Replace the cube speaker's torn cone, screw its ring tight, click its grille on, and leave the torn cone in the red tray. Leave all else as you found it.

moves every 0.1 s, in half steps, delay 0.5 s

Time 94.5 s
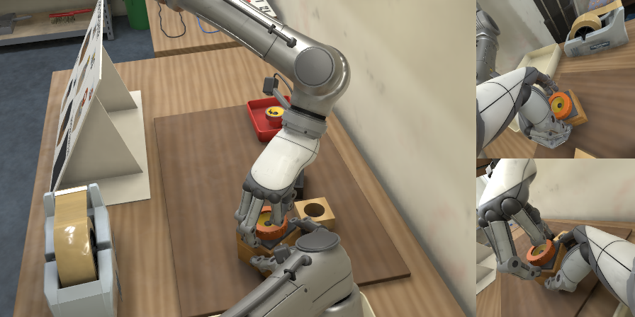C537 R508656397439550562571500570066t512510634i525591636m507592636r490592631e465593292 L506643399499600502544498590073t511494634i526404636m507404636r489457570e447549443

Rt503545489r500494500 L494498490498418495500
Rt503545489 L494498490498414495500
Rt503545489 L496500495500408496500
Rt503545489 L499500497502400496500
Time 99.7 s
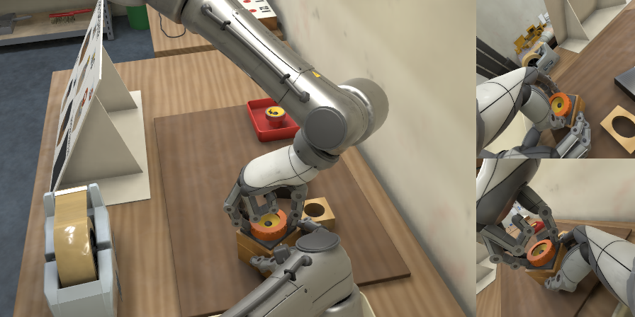C537 R508656397439550562571500570066t512510634i525591636m507592636r489592632e465593292 L506643399499600500600501494053t513484634i527414636m507415636r489453561e463548420

Rt503545489 L497498501500396500500t499508500i500491500m500490500r500501506
Rt503545489 L496498503498386499500t499506500m500493500r500501506
Rt503545489 L496498503498384499500i499498500m500497500r500501506e437506586
Rt503545489 L496498503499384497500r500502504
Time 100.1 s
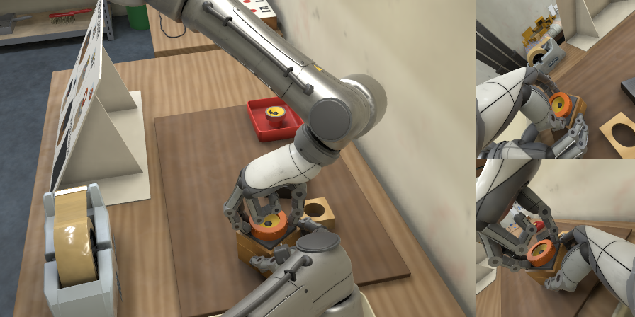C537 R508656397439550562571500570066t512510634i525591636m507592636r489592632e465593292 L506643398500600501598500517057t513486634i526413636m507413635r489453561e461549422

Rt503545489 L496498500499384497500r500501503e420498589
Rt503545489 L497498501499386497500
Rt503545489 L497498501499390497500r500500501
Rt503545489 L496498500497402496500
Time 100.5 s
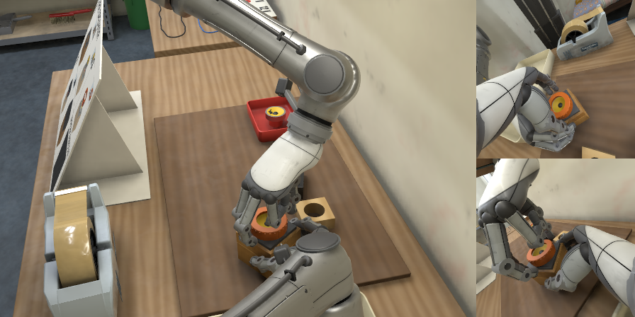C537 R508656397439550561571500570066t512510634i525591636m507592636r489592632e465593292 L506643399499600502558499582073t511494634i526404636m507404635r489455568e452549437

Rt503545489 L496498495498414495500e431520536
Rt503545489 L495498493498418495500
Rt503545489 L494498490497416496500e395608490
Rt503545489 L497498494500410496500e392630461
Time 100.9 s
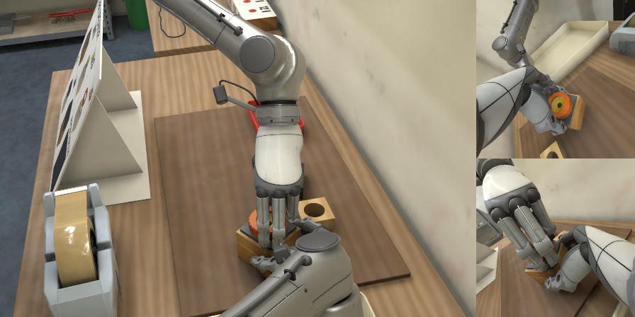C537 R508656397439550561571500570066t512510634i525591636m507592636r489592632e465593292 L506644399498600503480497598074t511494634i525405636m507404635r489456571e437547454

Rt503545489 L499500497502400496500
Rt503545489 L499500497503390495500
Rt504545489 L498500499505384496500
Rt504545489 L498498499505384496500
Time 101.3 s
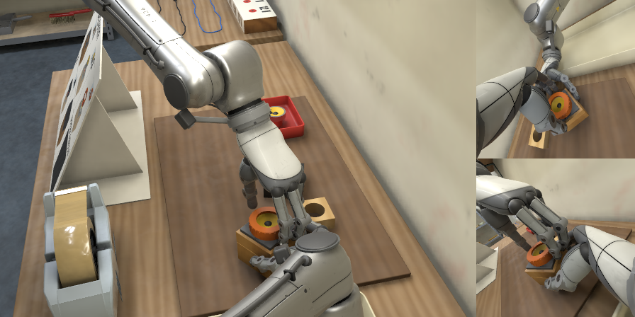C537 R508656397439550561571500570066t512510634i525591636m507592636r489592632e465594292 L506643399498600500428498569074t511494634i525405636m507404635r489456571e420558458

Rt504545489 L498498499505384498500e502582359
Rt504545489 L499500497505384498500
Rt504545489 L498500495505412498500
Rt504545489 L497498494504456500500e523512447
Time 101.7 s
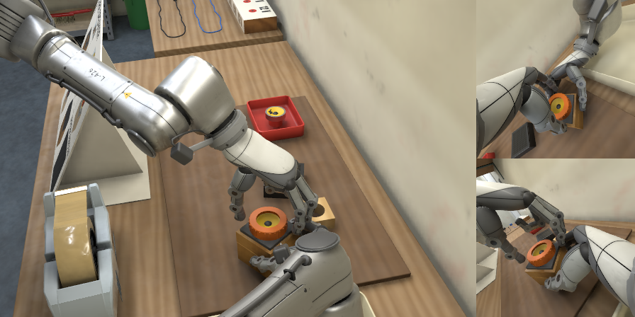C537 R508656397439550561571500570066t512510634i525591636m507592636r489592632e465593292 L506643399498600499400498500074t511494634i525405636m507404635r489456571e403585440

Rt504545489
Rt504545489
Rt504545489 Li500499500
Rt504545489 L498498499503500499500t501496500i500502500m500504500
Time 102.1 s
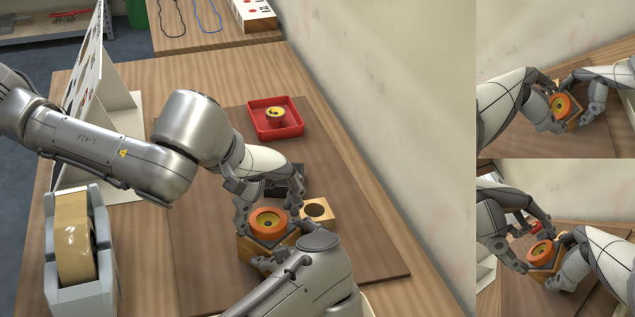C537 R508656397439550561571500570066t512510634i525591636m507592636r489592632e465593292 L506643399500600498428499431074t511494634i525405636m507404635r489456571e404598413

Rt504545489 L498498499503502499500t501493500i500506500m500507500
Rt504545489 L498500499503506499500t502491500i500509500m500510500
Rt504545489 L498498499500510500500t502490500i500510500m500510500
Rt504545489 L498498499500522500500t502490500i500511500
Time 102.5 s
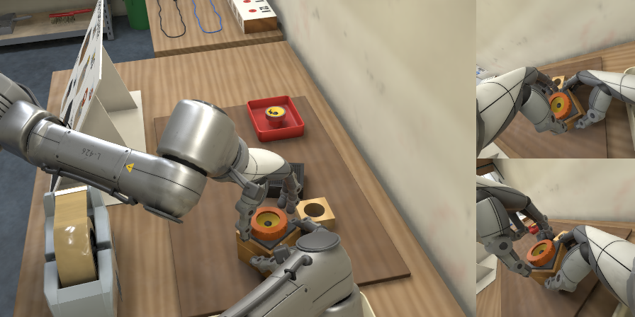C537 R508656397439550561571500570066t512510634i525591636m507592636r489592632e465593292 L505643399500600500431500427074t511494634i525404636m507404635r489456571e405598412

Rt504545489 L500498500500542500500t500502500i500505500m501500500
Rt504545489 L500498500500568500500t500492499i500504499m500504499e484470582
Rt504545489 L498498499499594502500t502474495i499511498m500512497r500500497
Rt504545489 L498498499497608501500t504459488i498518496m499519494
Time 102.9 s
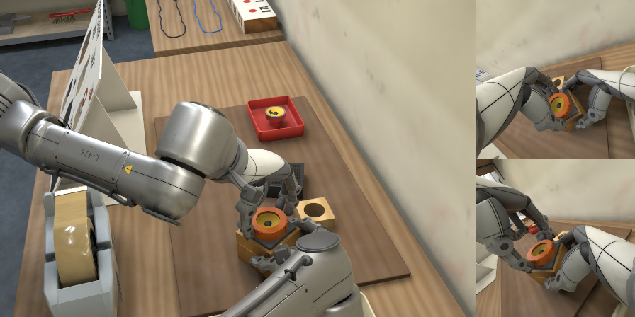C537 R508656397439550561571500570066t512510634i525591636m507592636r489592632e465593292 L505643399500600501429501430055t513485634i525413636m507414635r489456571e405598413

Rt504545489 L498498499497614501500t504458487i498520496m499519494r500500497e523402634
Rt504545489 L499498497496616503500t504457487i498522495m499521494r500500497
Rt504545489 L499498497496616503500t504457487r500500497
Rt504545489 L498498499496604503500t504458487r500499497
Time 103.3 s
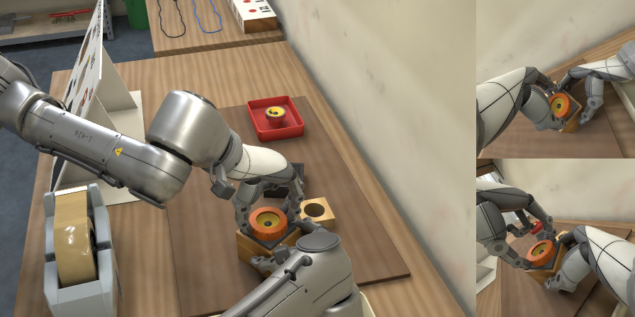C537 R508656397439550562571500570066t512510634i525591636m507592636r489592632e465593292 L506643399500600502405500469052t513484634i525416635m507416635r489456570e402592429

Rt504546489 L498498499496588503500t504460488i499519496m501518495r500499497
Rt504546489 L497498501498576504500t503464491i499517497m501516496r500499497e614376515
Rt504546489 L498498504500574504500t502468493i499515498m500514497r500499497
Rt504546489 L499498502500576504500t502471494i498514498m499513497e568474470
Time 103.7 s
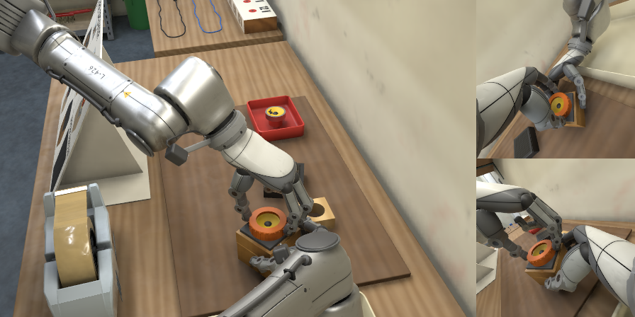C537 R508656397439550561571500570066t512510634i525591636m507592636r489592632e465593292 L506644399500600503413499549050t513484634i525417635m506418635r489456566e411569453

Rt504545489 L498498499500578504500t501473494r500499498
Rt504545489 L498498499500588504500t501475495i498514498m500513497r500499499
Rt504545489 L498500499500604504500t501474495i499515498
Rt504545489 L499500497500612504500t502470493i499517497m500516496
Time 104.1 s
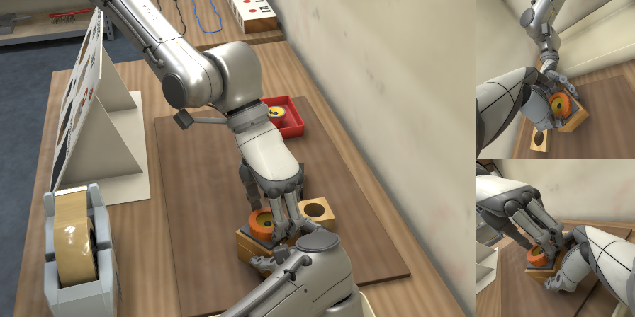C537 R508656397439550561571500570066t512510634i525591636m507592636r489592632e465593292 L506644399501600502455499589050t513483634i526416635m507417635r489455562e432545458

Rt504545489 L499498497503614504500t502467491i498518496m500517495
Rt504545489 L499498497503598504500t502465491i498519496m500518495e573498407
Rt504545489 L498498499503572504500t503464490i498520496
Rt504545489 L498498499504552502500t503462489i498521496m500519494
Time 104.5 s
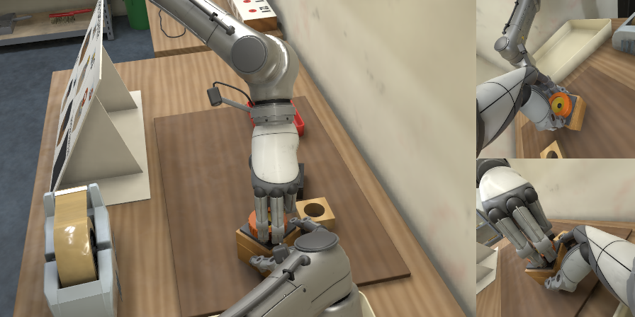C537 R508656397439550562571500570066t512510634i525591636m507592636r489592632e465594292 L506643399501600501517499599051t513483634i526415636m507416635r489454560e442548448

Rt504545489 L498498499504546500500t503462489
Rt504545489 L496498498504546502500t502463490i499521496m500518495
Rt504545489 L496498500502546501500t502464490
Rt504545489 L496500503502534501500t502466491i499521496m500514496
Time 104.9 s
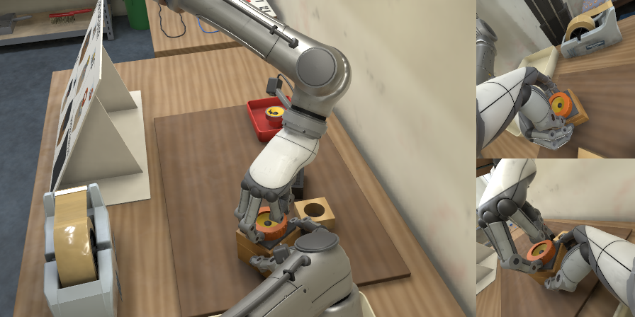C537 R508656397439550562571500570066t512510634i525591636m507592636r489592632e465594292 L506643399500600499575500567050t513483634i525416635m507417635r489454560e455549433

Rt504545489 L497498505502518501500t501468492i499520497m501512497
Rt504545489 Lt501470493i500519497m501511497
Rt504545489 Lt500472493m501510497
Rt504545489 Lt500474494i500518497m501509498
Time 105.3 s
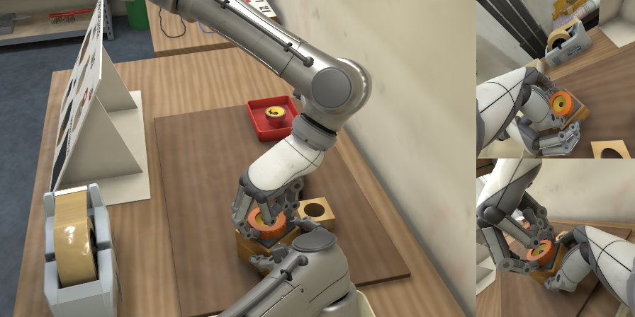C537 R508656397439550562572500570066t512510634i525591636m507592635r489592632e465594292 L506643398500600500591500541048t513482634i525415636m506420635r489454560e459549426

Rt504545489 L497500505503524499500t500475495
Rt504545489 L497500505503550499500t499474494e518494469
Rt504545489 L497500505502552501500t499474494i500519497m502510497
Rt504545489 L497500510502530501500t499476494m502508498
Rt504545489i498473495 L498500512t498477494i500520496m502506498
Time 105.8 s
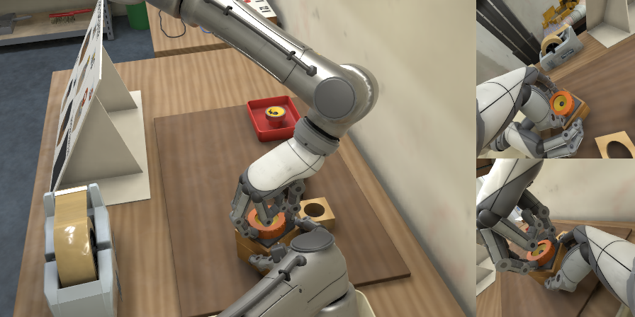C537 R507656397440550563572500569066t512510634i525591636m507592635r489592631e464594292 L506643398500600500594500535048t513481634i525414636m505420635r489454560e460549424

Rt504545489 Lt498478495
Rt504545489 L497498501500500500500t497478495i500519497m502505499
Rt504545489 L497498501t497478495
Rt504545490m499486498 Lt497478495m501504499
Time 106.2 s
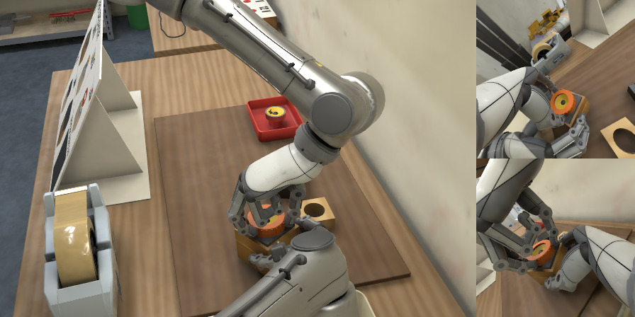C537 R507655397440549563572500569066t512510634i525592636m507592635r489592631e465594292 L506643397500600500599500510044t514479634i524414636m505423634r489454560e462548420

Rt504545489i498473496 Lt497477495
Rt504545489 Lt497477495
Rt504545489 L498498499500500500500t496477495
Rt504545489 L498498499t496477494
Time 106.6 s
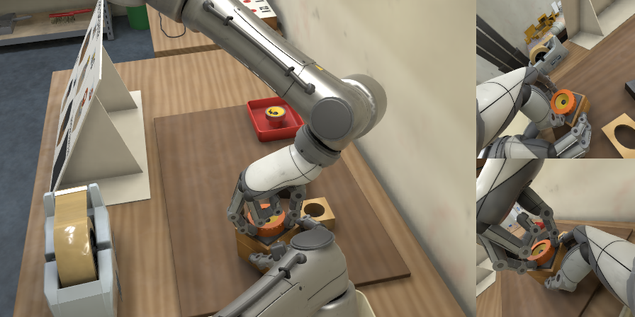C537 R507656398440550562572500569066t512510634i525591635m507592635r489592631e464594292 L506643397500600500599501511044t514479634i524415636m506423634r489454560e462548420

Rt504545489 Lt496477494
Rt504545489 Lt496477494
Rt504545489 L496498498500500500500t496477494
Rt504545489 Lt495477494
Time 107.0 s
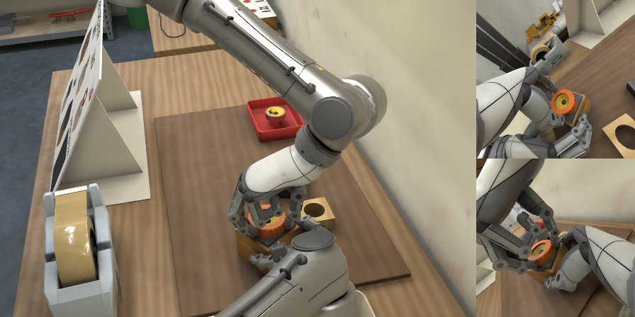C537 R507656397440550562572500569066t512510634i525592635m506592635r489592632e464594292 L506643397499600500599501511044t514479634i524415636m506423634r489454560e462548420

Rt504545489 Lt495477494
Rt504545489 Lt495477494
Rt504545489 Lt495477494m501503499
Rt504544490 L495496504501504498500t497487498i500510499m501502500
Rt503544490i498474496 L495496513504508497500t500499500i500501500m500501500
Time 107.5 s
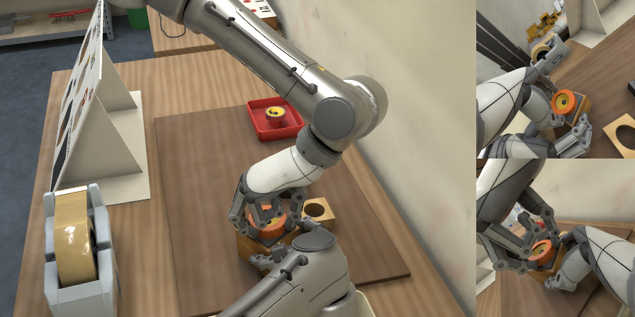C537 R508656397440550562572500570066t512510634i525592635m506592635r489592632e464594292 L506644396499600499599501513044t514480634i525415636m506424634r489454560e462549420

Rt503543490 L495496518504510497500t500501500i500499500m500499500
Rt503543490r501494499
Rt503542490 Lt500500499i500499500m501499500
Rt503543490i499473496 Lt500499500m501501499
Rt503543490 Lt500501500i500496500m501498499
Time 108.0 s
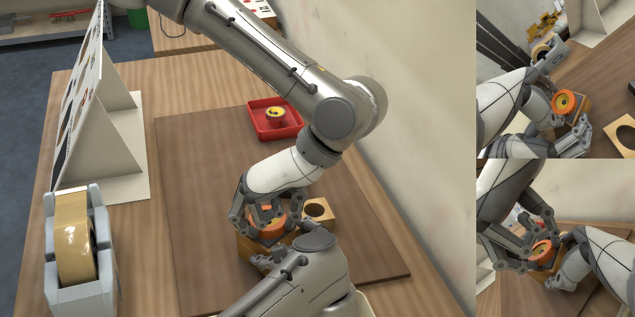C537 R508656397440549563572500570066t512510634i524592635m506592635r489592632e464594292 L506643397500600500599501511045t513481634i525415636m506423635r489454560e462548420

Rt503543490 L498498504t499505501i500493500m501490500r500502505
Rt503543490r500493500 Lt498509500i501491500m501486500
Rt503543490 Lt498511500i501490500m501482500r500501506
Rt503543490 Lt498510500i501490500m500488500r500501506
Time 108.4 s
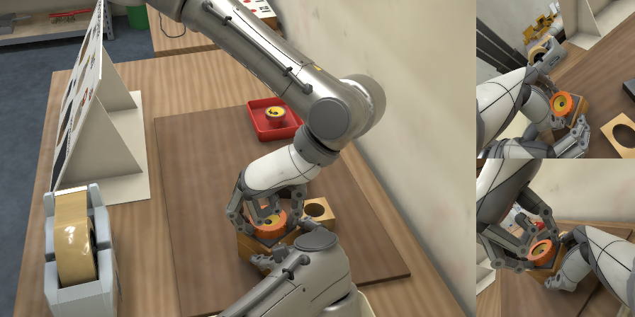C537 R508656397439550562571500570066t512510634i525592635m506592636r489593631e465593292 L506644398500600500600500508052t513484633i525413636m506419635r489454560e462548421

Rt503543490 Lt499509500i500490500m500492500r500501505
Rt503543490 Lt499509500i500491500m500493501
Rt503543490 Lt498511499i500492499m500492500r500500502
Rt503543490 Lt498512498i500496499
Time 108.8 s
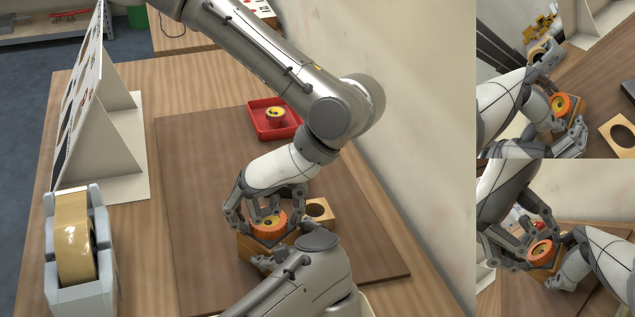C537 R508656397439550562571500570066t512510634i525592635m506592636r489593631e465593292 L506644399500600501600500508074t511493634i525403636m507403635r489455565e462548421

Rt503543490 Lt498513497
Rt503543490 Lt498514496i500501500
Rt503543490i498474496m500486498 Lt498515495
Rt503543490 L501494498t498515494
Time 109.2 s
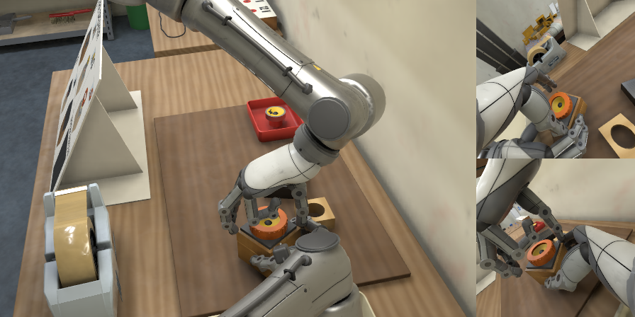C537 R508656397439550562571500570066t512510634i525592635m506592636r489593631e465593292 L505644399500600501600500508093t510500635i526389635m507392636r489456571e462548421

Rt503543490 L501488498t498516494
Rt503543490 L503482499500498500500
Rt502543490 L502474501500494500500t499510497
Rt502543490 L500472504500482500500t500502500
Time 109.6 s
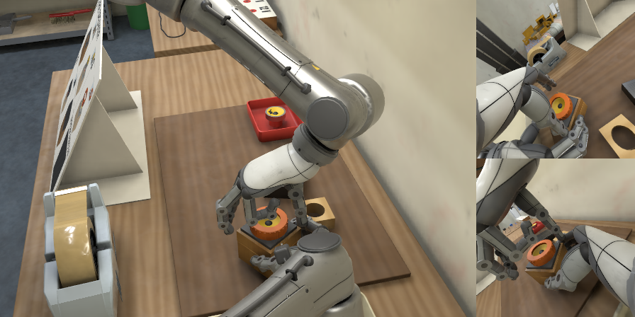C537 R508656397439549562571500570066t512510634i525592635m507592636r489593631e465593292 L505644399500600501600500508097t510502635i526389635m507389635r489456571e462548422

Rt502542490 L501478512500462500500t501494503
Rt502542490 L502484522500440500500t501493503
Rt502542490 L503488529500422500500t501494502e475494543
Rt502543490 L504488531499412497500t500497501e468496558
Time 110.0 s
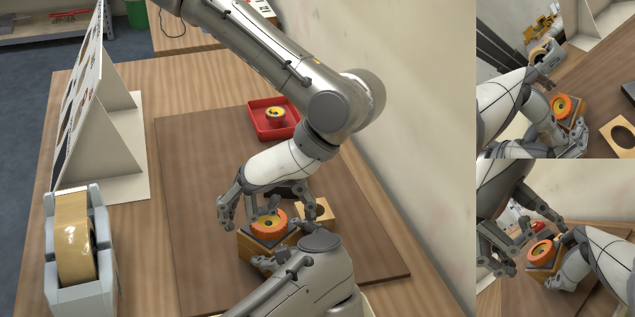C537 R508656397439549562571500570066t512510634i525592635m507592636r489593631e465593292 L506640399500600501600500510104t508517629i526389635m507389635r489456571e462546423

Rt502543490 L506490532499406497500t500499501e454498566
Rt502543490 L503492533499404497500e448502570
Rt502543490 L504494531499406497500e439500570
Rt502543490 L504496531499406497500e433498569
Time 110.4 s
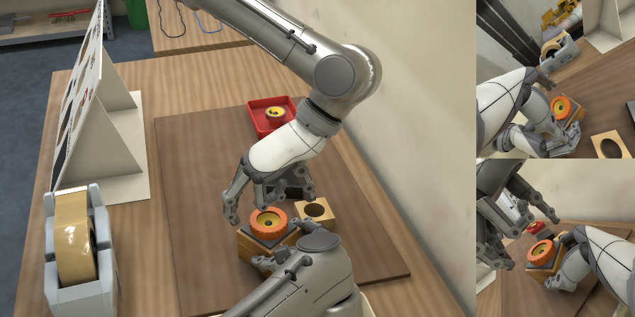C537 R508656397439550562571500570066t512510634i525592635m507592636r489593631e465593292 L507637403500600502588500547104t509510633i526389635m507389635r489456571e458545431

Rt502543490 L504498531497404496500e430496565
Rt502543490 L504498531497404496500e430492560
Rt502543490 L506498532499404497500e434486553
Rt502543490 L506500532499408497500e447480545
